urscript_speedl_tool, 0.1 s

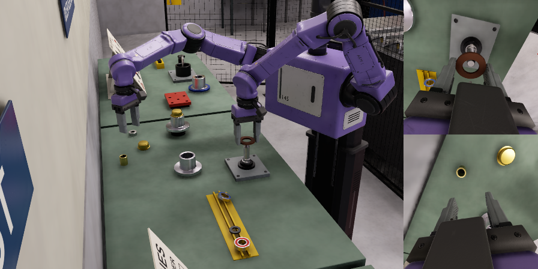R -274 615 1342, 1 100 0, 53 0 85, 55. L 127 648 1273, 0 100 0, 97 0 23, 55. Base. Camera 766, -2 44 90, 100 4 0

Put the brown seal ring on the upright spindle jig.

speedl(in_tool([0.000, 0.000, 0.000, 0.00, 0.00, 0.00]), a=5) # right
rq_move(106) # right
speedl(in_tool([-0.005, 0.000, 0.069, 0.00, 0.00, 0.00]), a=5) # left
rq_move(134) # left
set_base([0.000, 0.000, 0.00])
